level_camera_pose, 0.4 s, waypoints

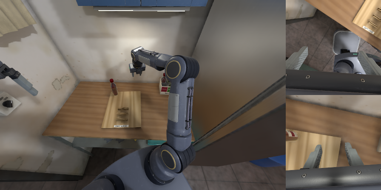R -50 463 636, -10 92 37, 96 0 27, 50. L -425 232 198, 0 100 0, 91 0 42, 110. Base. Head -25 48. Camera 706, 0 75 67, 100 0 0
R488616409490592537596500527050 L394558300500600500591500542110 B500500500 E500500

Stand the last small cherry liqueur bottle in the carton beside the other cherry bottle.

R447615406481591537589500546050 L394558299500600500591500542110
